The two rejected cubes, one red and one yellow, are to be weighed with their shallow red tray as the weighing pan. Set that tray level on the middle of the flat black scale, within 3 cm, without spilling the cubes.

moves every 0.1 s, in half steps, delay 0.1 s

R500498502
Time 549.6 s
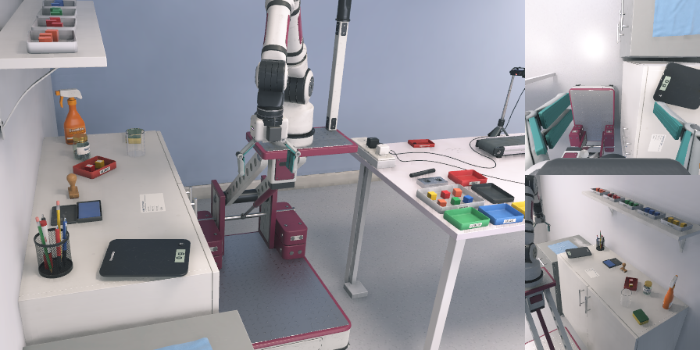C525 R505641546500600500404500472120e515532619

R485500515500502500500
R464504534500506500500
R442508552500510500500
R430512564500512500500
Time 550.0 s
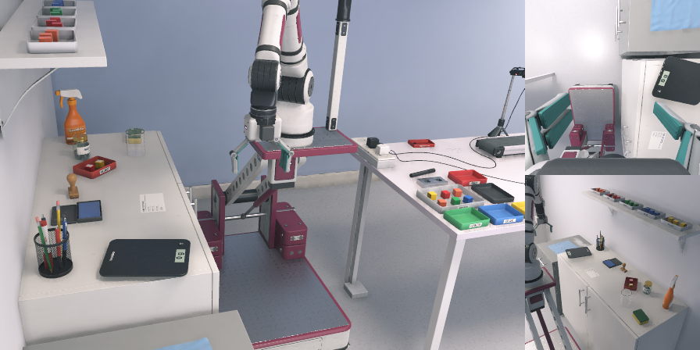C525 R500642551500600500403500475120e514531621

R425514569500512500500
R423514571500512500500
R421514571500512500500
R423514571500512500500
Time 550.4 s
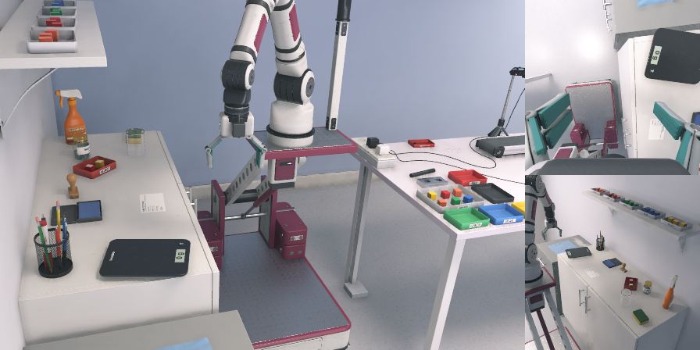C525 R483646566500600500401500484120e509529627

R425516571500512500500
R423516571500512500500
R423514569500512502500
R423516571502512502500
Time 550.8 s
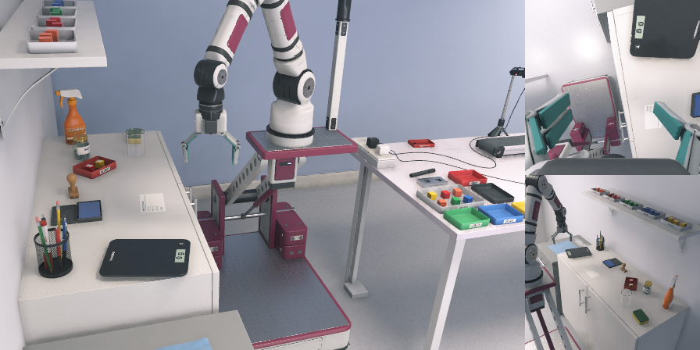C525 R466650581500600500400500493120e503528633

R425516569502512500500
R421516571500514500500
R423516569500512502500
R423518571500512502500
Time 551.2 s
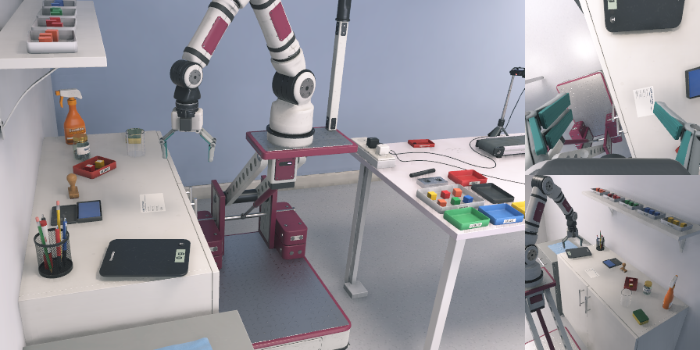C525 R449655596500600500400500503120e495530636

R423518569500512500500
R423518569500514500500
R425518569500512502500
R423520573500512502500
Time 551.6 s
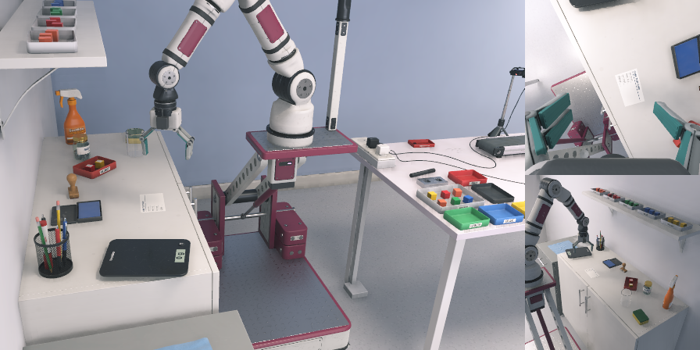C525 R432659612500600500401500512120e485533640

R425518567500512500500
R425520567500512500500
R423522571500514502500
R423522571500514502500
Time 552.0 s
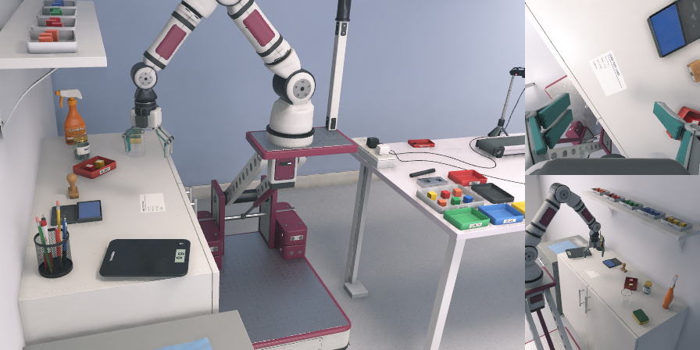C525 R415665627501600500402501521120e474539645

R425522569500512502500
R427522567500512502500
R427524567500512502500
R425526569500512502500
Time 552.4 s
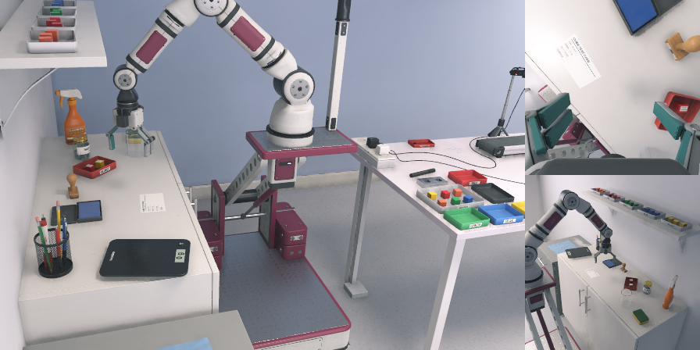C525 R398670642500600500405500531120e462548651

R427526569500512500500
R425528569502512500500
R425530567500512502500
R428530565500512502500
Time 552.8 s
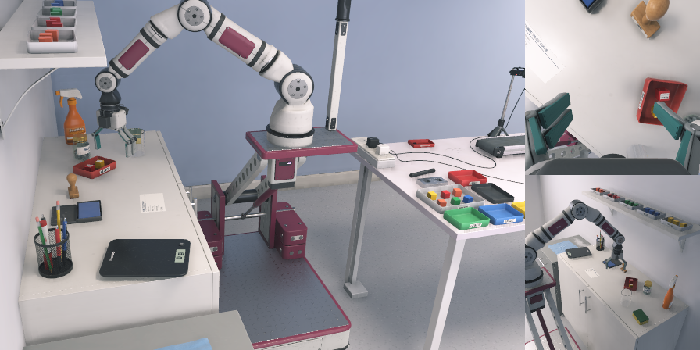C525 R381677657501600500408501539120e451560658

R427532567500512502500
R430536566500512502500
R436534562500510502500
R445530550500506502500
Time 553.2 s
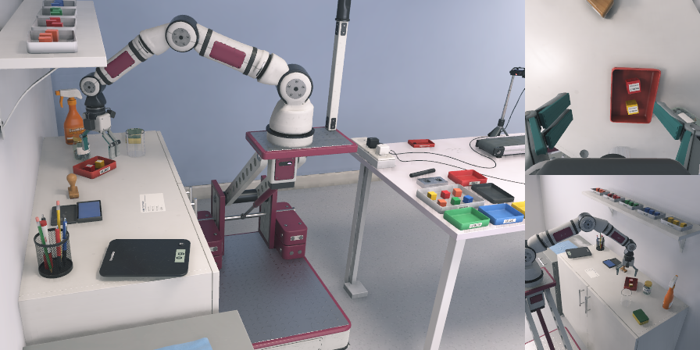C525 R365685672501600500412501548120e441578666

R466518532
R487506513
hold
hold
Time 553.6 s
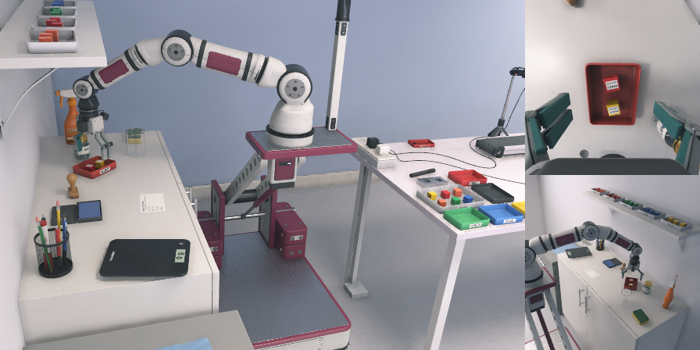C525 R358689677501600500413501549120e437590671

hold
hold
hold
R502494500
hold
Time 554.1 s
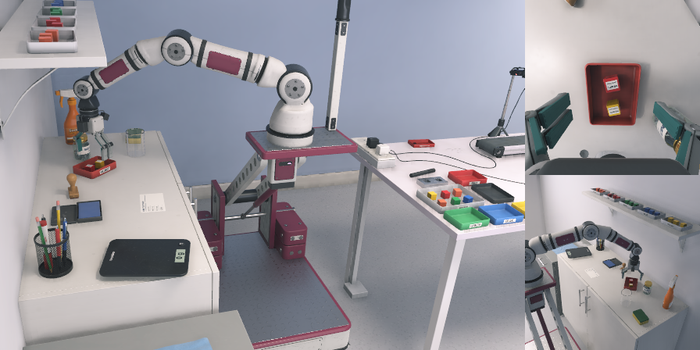C525 R358689677500600500413500549120e437589670

hold
R502500500
R502514502
R502528504
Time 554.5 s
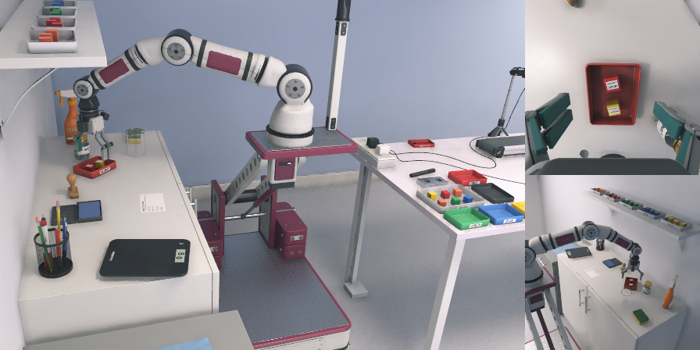C525 R358689677500600500413500549120e437589670

R502536504
R502534500
R502528500
R500518500
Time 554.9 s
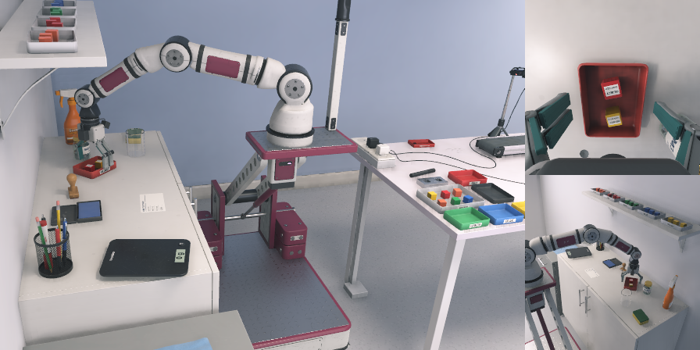C525 R358697678501600500413501549120e436595671

R502514502
R502508500
hold
R502498500
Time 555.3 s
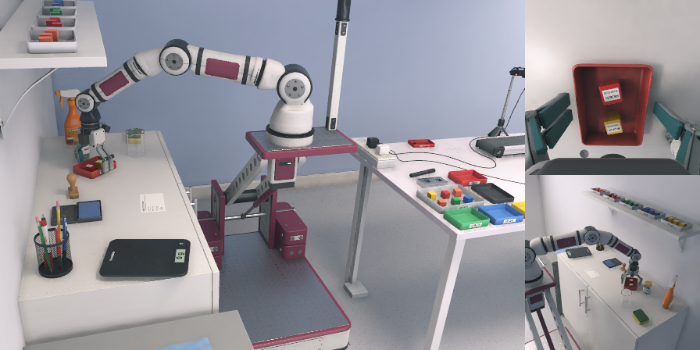C525 R358701678500600500413500549120e435597671

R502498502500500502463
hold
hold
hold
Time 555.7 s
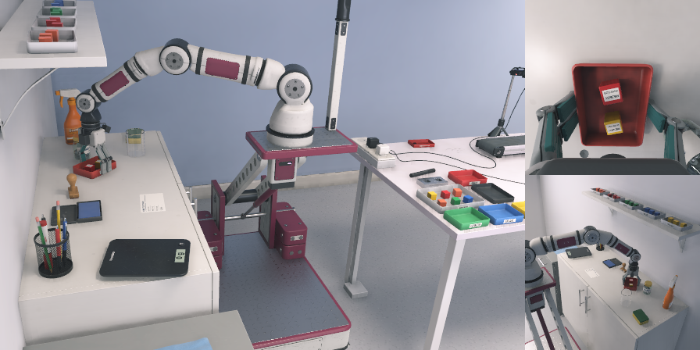C525 R358701678500600500413500549094e435597671

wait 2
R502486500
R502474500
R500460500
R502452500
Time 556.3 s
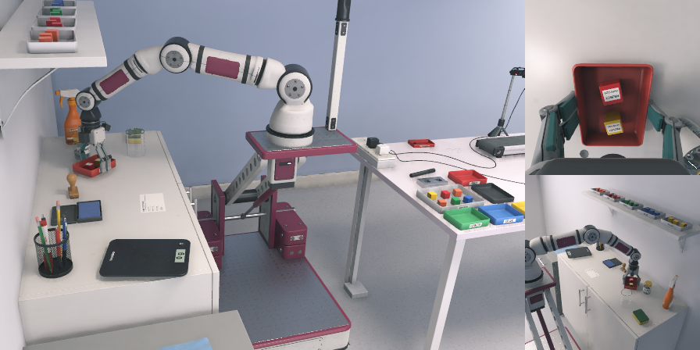C525 R358698678499600500413500549094e436595671

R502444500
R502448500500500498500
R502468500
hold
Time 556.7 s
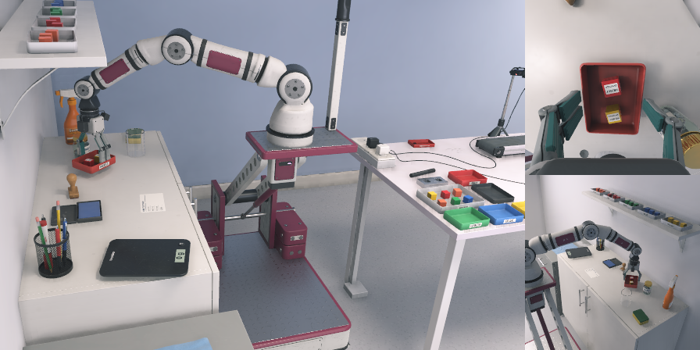C525 R358687678500600500413500549095e437588671

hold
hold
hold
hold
